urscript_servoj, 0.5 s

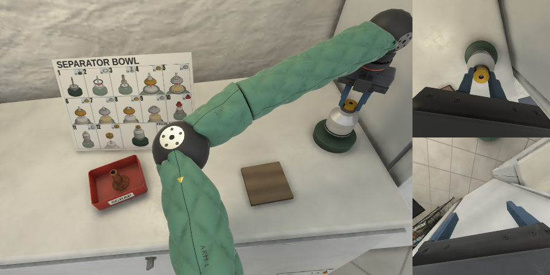R joints 95 51 -66 109 -77 115 -118, 692 -263 238, 0 0 -100, 0 100 0, 110. L joints 98 32 -82 88 96 -102 -140, 853 115 153, 0 0 -100, -29 -96 0, 32. Torso joints 505. Camera 285 348 662, 59 21 -78, 24 -97 -8
servoj([1.6617, 0.8831, -1.1453, 1.8998, -1.3476, 2.0129, -2.0634]) # right
rq_move(0) # right
servoj([1.7152, 0.5652, -1.4310, 1.5292, 1.6784, -1.7846, -2.4478]) # left
rq_move(180) # left
set_torso([0.505])

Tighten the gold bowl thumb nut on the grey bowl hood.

servoj([1.6614, 0.8825, -1.1456, 1.8989, -1.3480, 2.0130, -2.0637]) # right
servoj([1.7144, 0.5649, -1.4311, 1.5303, 1.6786, -1.7853, -2.4465]) # left
rq_move(155) # left
